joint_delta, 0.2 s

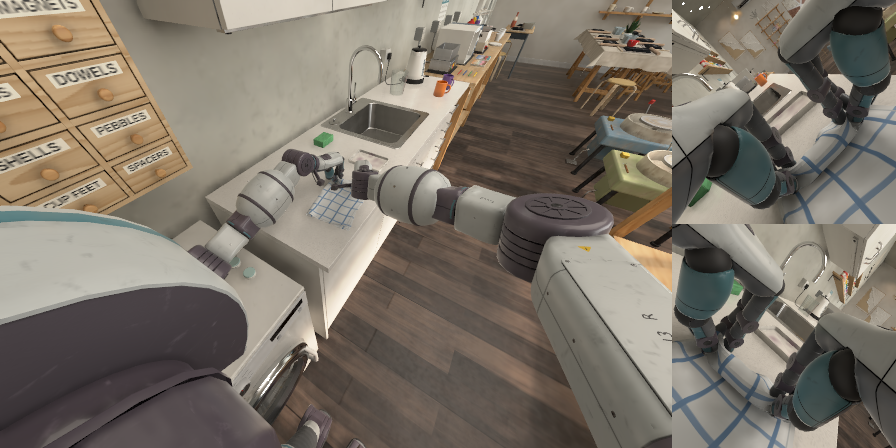R joints 87 -7 -109 64 -164 47 -89, 795 362 942, 40 14 -91, 82 38 42, 0, tips 21 45 154, 31 61 154, 7 59 153. L joints 27 37 -2 89 45 -45 -16, 784 472 941, 41 2 -91, -89 21 -39, 0, tips 22 -44 153, 31 -62 155, 5 -61 152. Torso joints 557. Head 33 49. Camera 109 42 1534, 55 36 -75, 54 -84 0

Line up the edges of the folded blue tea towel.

R502498495499502499504500t504534485i497479491m500494497 L499499500498500504498500t504467485i497523489m501506496
